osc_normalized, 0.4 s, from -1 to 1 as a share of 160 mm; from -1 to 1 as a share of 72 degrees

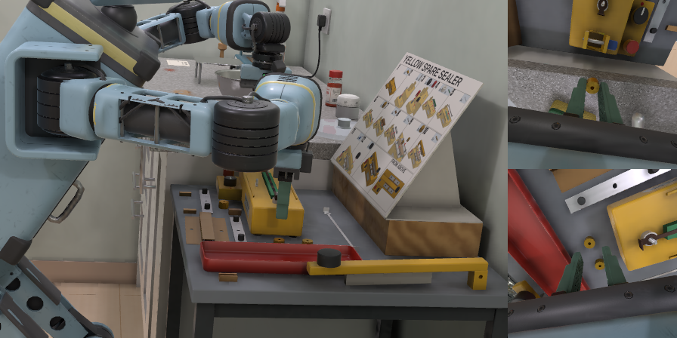R 460 -158 72, 0 0 -100, 14 99 0, 30. L 457 238 157, 0 0 -100, -100 3 0, 19. Base. Camera 217 -1636 536, 12 96 -25, 99 -10 9

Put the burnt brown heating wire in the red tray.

[0.008, 0.505, 0.199, 0.001, -0.003, -0.536, 0.73, 0.000, 0.000, 0.000, 0.000, 0.000, 0.000, 0.75, 0.000, 0.000, 0.000]
